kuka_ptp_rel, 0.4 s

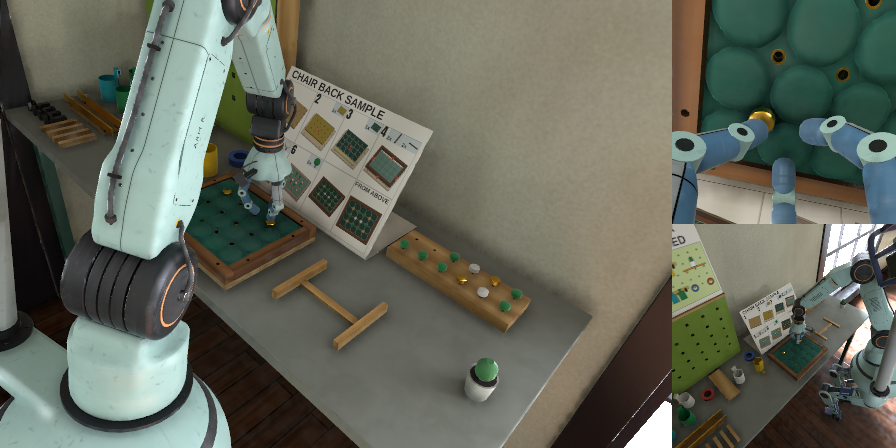R joints -16 15 115 -5 39 -43, 390 114 65, 0 0 -100, 46 89 0, 27, tips 0 -22 147, 19 11 147, -19 11 147. Torso joints 155. Base. Camera -320 -393 678, 73 35 -59, 50 -86 12

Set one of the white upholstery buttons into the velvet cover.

PTP_REL {A1 8.83, A2 -3.98, A3 0.95, A4 2.52, A5 2.74, A6 -10.21}
GRIP(27.4)
